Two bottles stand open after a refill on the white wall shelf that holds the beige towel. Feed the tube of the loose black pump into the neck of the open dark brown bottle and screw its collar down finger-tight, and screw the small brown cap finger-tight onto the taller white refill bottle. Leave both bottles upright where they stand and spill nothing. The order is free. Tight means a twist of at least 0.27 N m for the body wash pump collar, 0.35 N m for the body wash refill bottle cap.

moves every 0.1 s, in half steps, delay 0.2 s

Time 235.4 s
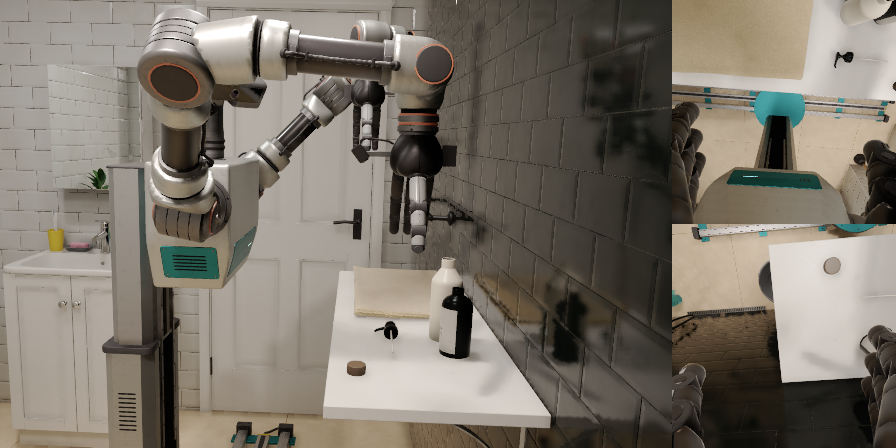C508 R529532460500600500504500600126t500425645i523574647m500574647r477574647e447473448 L518500578500600500496500400126t500576645i523426647m500426647r477426647e499467656

hold
B500496500
B500485500
B500470500
B500456500
B500447501
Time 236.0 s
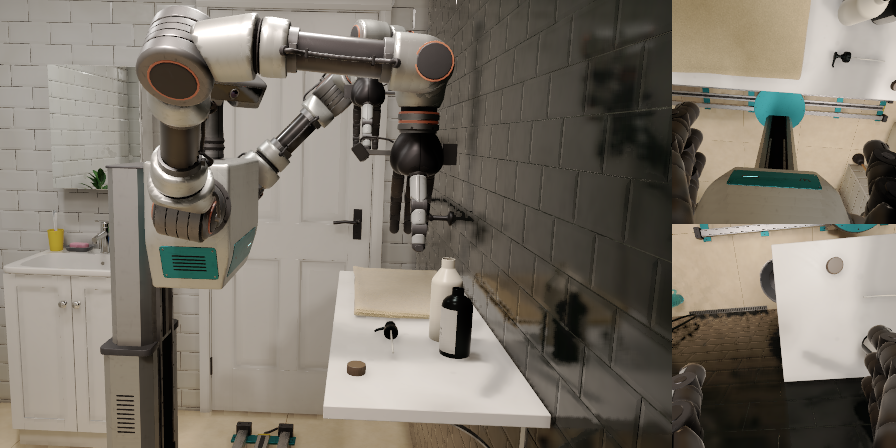C508 R529531458500600499504501600126t500425645i523574647m500574647r477574647e447473446 L518500576500600499496499400126t500576645i523426647m500426647r477426647e499467653

B500442501
B500442500
B500446500
B500455501
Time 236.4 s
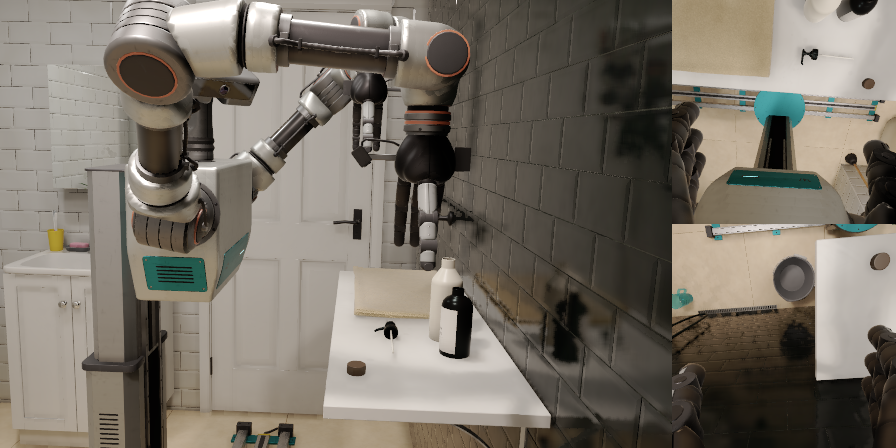C508 R529532432500600500504500600126t500425645i523574647m500574647r477574647e446473424 L517500549500600500496500400126t500576645i523426647m500426647r477426647e498467631

B500467501
B500481500
hold
hold
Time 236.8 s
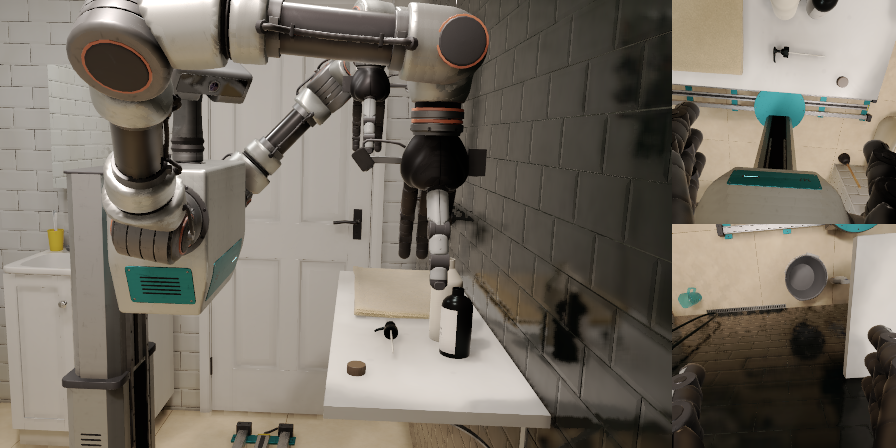C508 R528532413500600501504499600126t500425645i523574647m500574647r477574647e446473404 L516500531500600500496500400126t500576645i523426647m500426647r477426647e498467611

hold
hold
hold
hold
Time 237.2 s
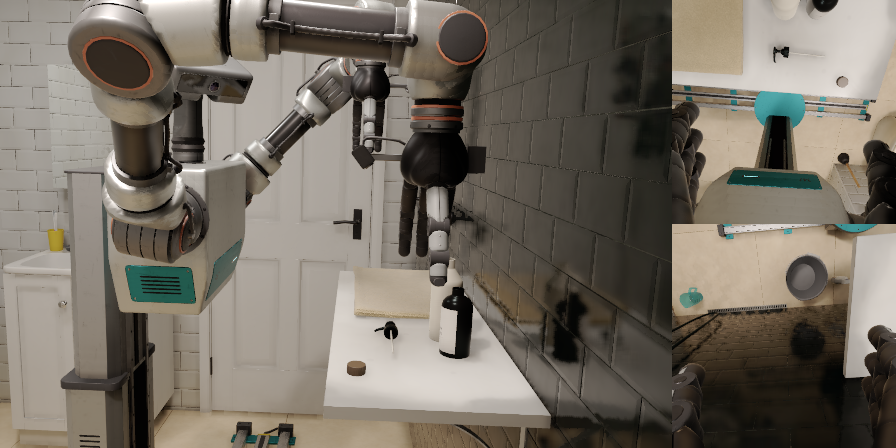C508 R528531415500600500504500600126t500425645i523574647m500574647r477574647e445473402 L516500533500600500496500400126t500576645i523426647m500426647r477426647e498467610

hold
hold
hold
R500502503 L500502503
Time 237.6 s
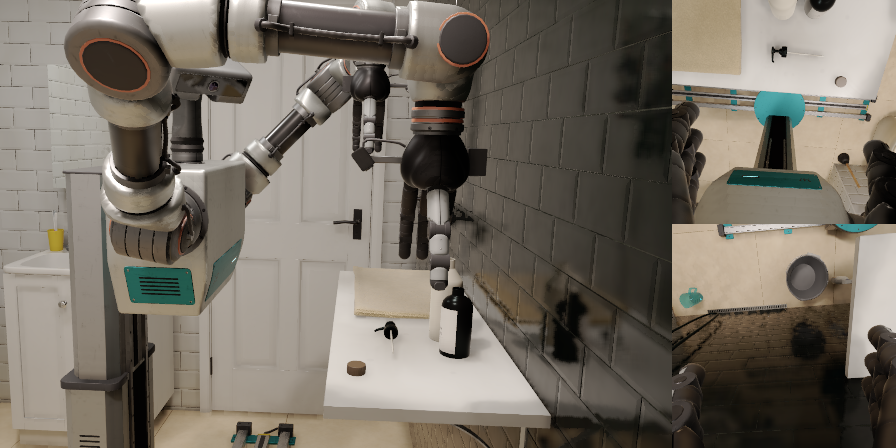C508 R528532413500600500504500600126t500425645i523574647m500574647r477574647e445473402 L516500531500600500496500400126t500576645i523426647m500426647r477426647e498467610

R500516497e500514500 L500514497e500514500
R500532497e500532500 L500532497e500532500
R502544499e500544500 L502546499e501544502
R501550502e500544497 L501550502e501546502
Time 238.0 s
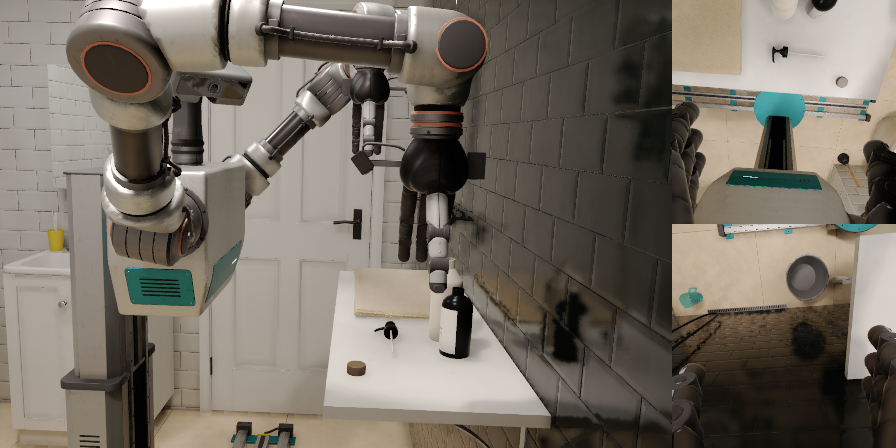C508 R528535414500600500504500600126t500425645i523574647m500574647r477574647e445476402 L516504532500600500496500400126t500576645i523426647m500426647r477426647e498470610

R501550501e500544497 L501548501e501544501
R500542500e500540500 L500540500e500540500
R499526498e498536504 L499526498e497536497
L499510498
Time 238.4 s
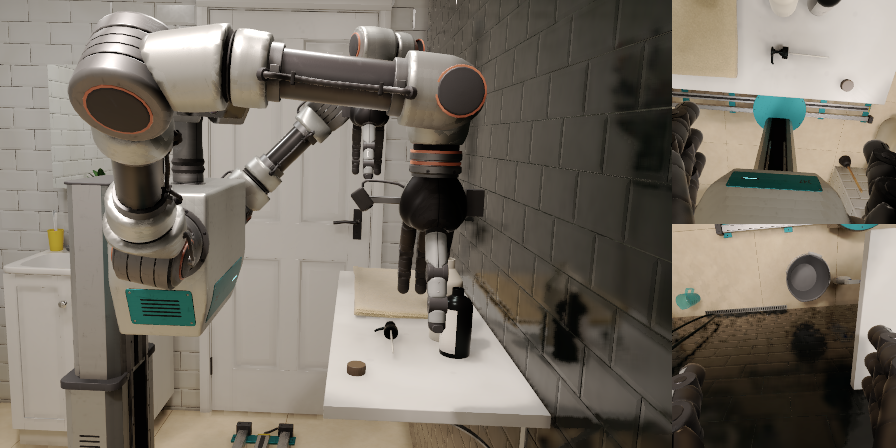C508 R528545414500600500504500600126t500425645i523574647m500574647r477574647e446483402 L516514532500600500496500400126t500576645i523426647m500426647r477426647e498477610

hold
L498500501
hold
R500502500
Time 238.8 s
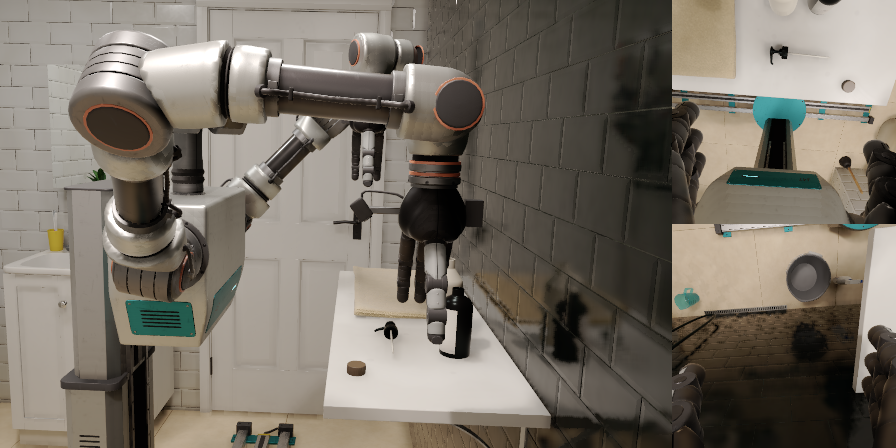C508 R528547414500600500504500600126t500425645i523574647m500574647r477574647e445488402 L516516532500600500496500400126t500576645i523426647m500426647r477426647e498482609

hold
R497502497
R490502495503498500500
R484504490504494499500
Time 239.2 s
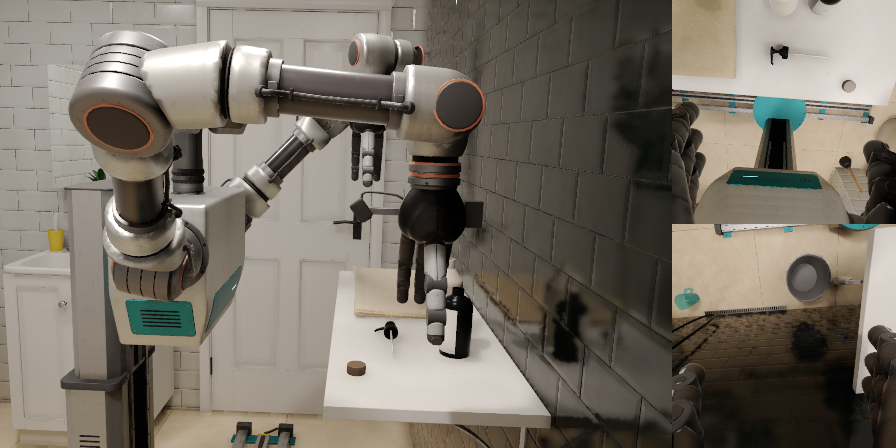C508 R528547414500600500504500600126t500425645i523574647m500574647r477574647e445488402 L516516532500600500496500400126t500576645i523426647m500426647r477426647e498482610

R475506484506492498500e470516481
R469512480510488496500e463522476
R464516481513484497500e458530470
R460522482514482495500e454540466
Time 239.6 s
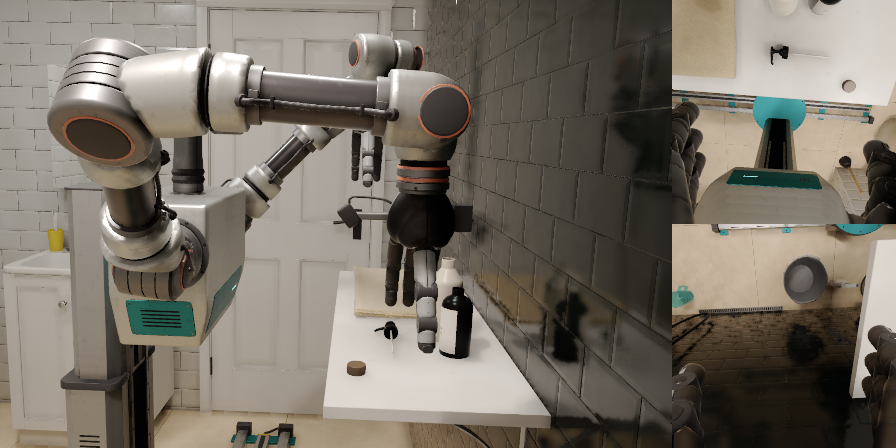C508 R524548411501600504499496600126t500425645i523574647m500574647r477574647e441490399 L516516532500600500496500400126t500576645i523426647m500426647r477426647e498482610

R458528486516478494500e451550463
R458534495517472493500e456560462
R461540505519468491500e457570460
R465544518522462489500e466580461
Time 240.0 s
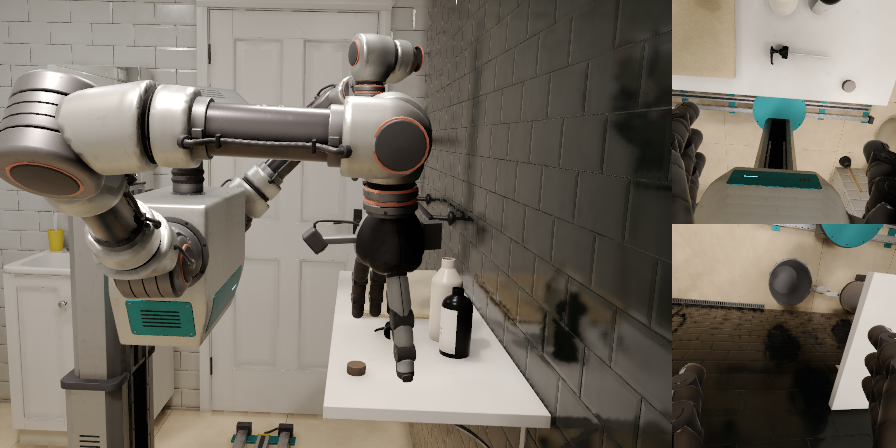C508 R515553408505599516483485597126t500425645i523574647m500574647r477574647e431499392 L516516532500600500496500400126t500576645i523426647m500426647r477426647e498482610

R470548532523456487500e475588463
R479548548524450484500e487594467
R486546563524444479500e502598472
R491540577523438477500e519602476
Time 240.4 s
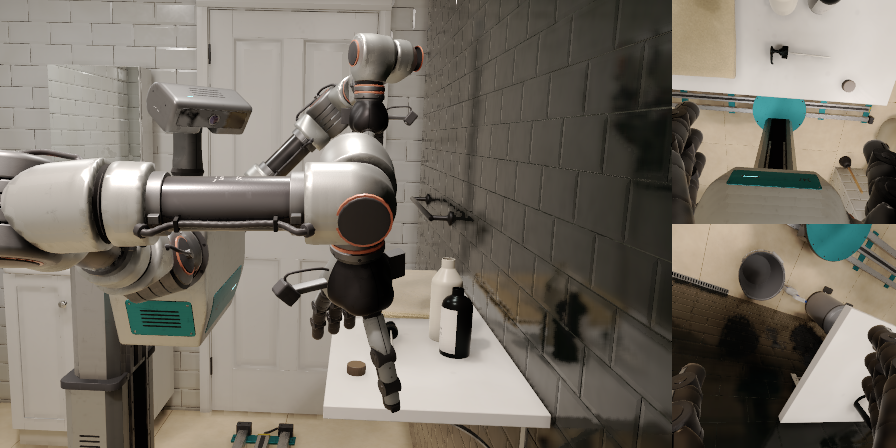C508 R507565416506593536447472580126t500425645i523574647m500574647r477574647e422522381 L516516532500600500496500400126t500576645i523426647m500426647r477426647e498482610

R494532593522432473500e537602481
R496524605519428470500e553594488
R496514613518424469500e568586496
R493506619515422466500e582574502
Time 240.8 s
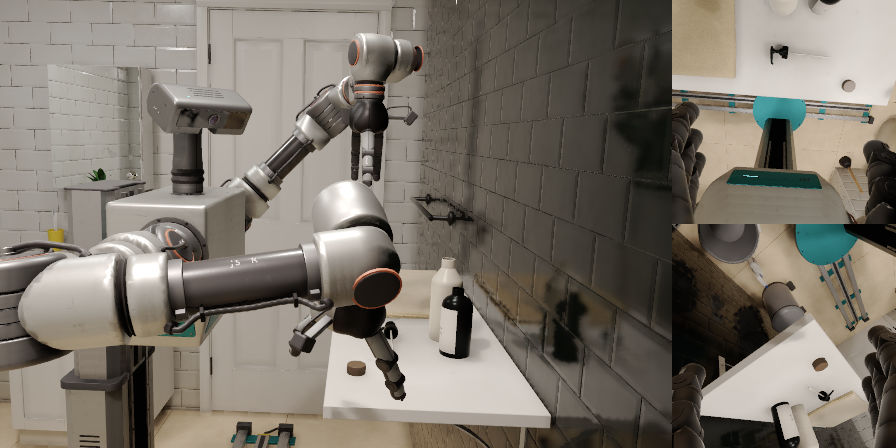C508 R506571433503586551414476545126t500425645i523574647m500574647r477574647e426539378 L516516532500600500496500400126t500576645i523426647m500426647r477426647e498482610

R488498620512420463500e589552510
R481490618509418462500e599536519
R475486610507418462500e603520526
R468486603504420462500e599504530
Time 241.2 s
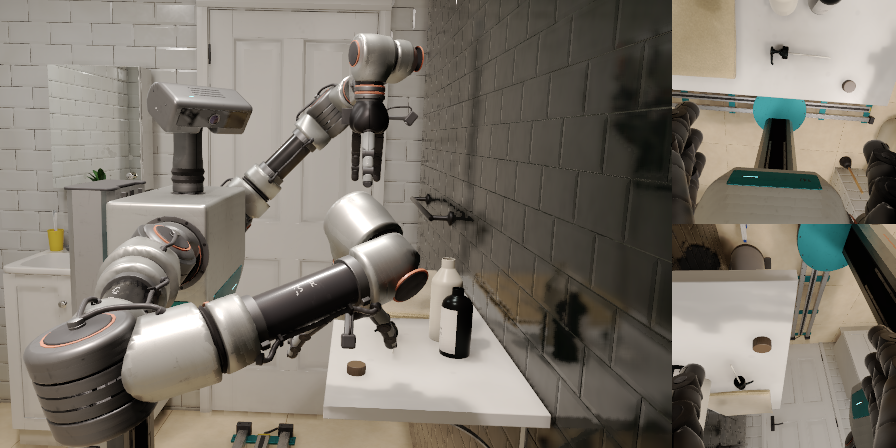C508 R503572459492581558401500485126t500425645i523574647m500574647r477574647e443555378 L516516532500600500496500400126t500576645i523426647m500426647r477426647e498482610

R462488593499424463500e594488534
R458490580495426464500e590474538
R458492567495428467500e585464542
R458496555492434470500e574460541
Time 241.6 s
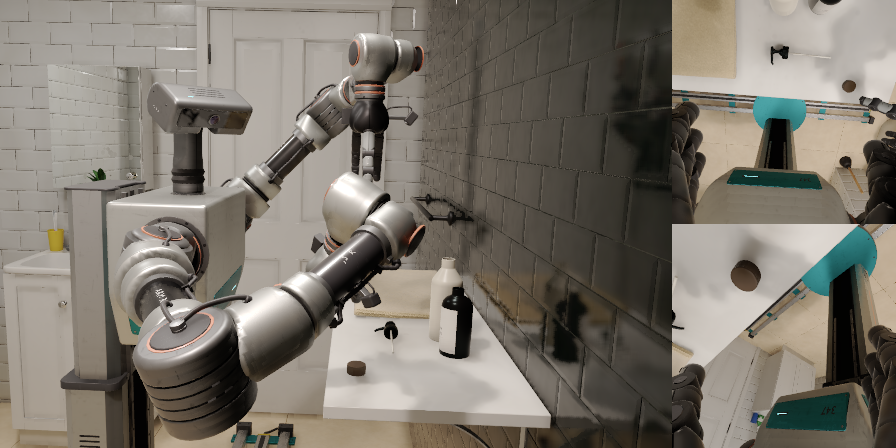C508 R496569480482585549431525432126t500425645i523574647m500574647r477574647e466556385 L516516532500600500496500400126t500576645i523426647m500426647r477426647e498482609

R460498543490440474500e564456542
R464500532490446477500e551452540
R467504523488452481500e545458535
R474504515488460484500e535458533
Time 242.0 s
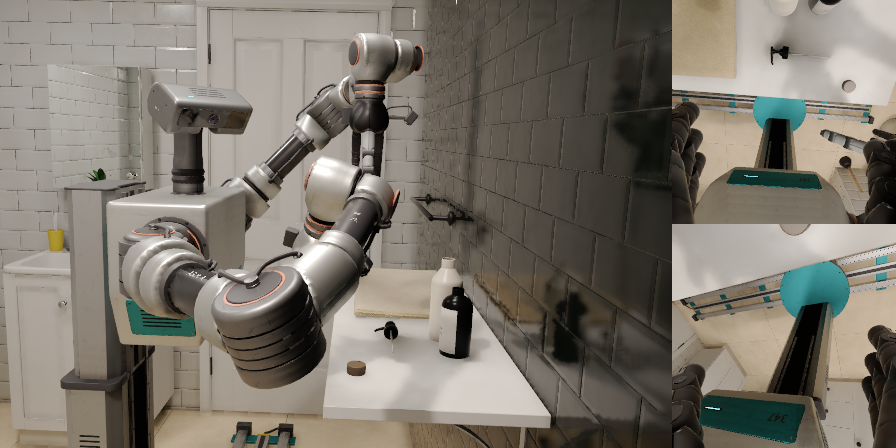C508 R487569491481592533479529407126t500425645i523574647m500574647r477574647e483547395 L516516532500600500496500400126t500576645i523426647m500426647r477426647e498482609

R480504510490466485500e526462530
R484504506492474488500e517468522
R487504503493482492500e512476516
R491502502496488495500e508486509
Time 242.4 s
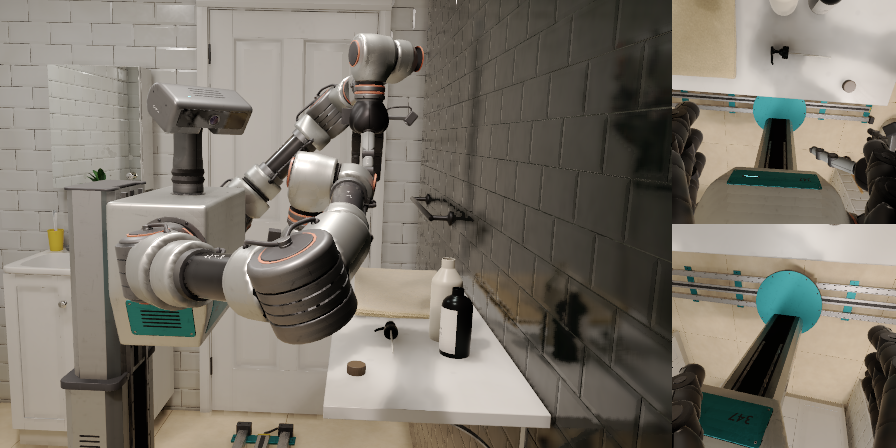C508 R481570494486597520511522403126t500425645i523574647m500574647r477574647e491538402 L516516532500600500496500400126t500576645i523426647m500426647r477426647e498482609

Re503494503
hold
hold
L491502505500486500500t500499500i500501500m500501500r500501500
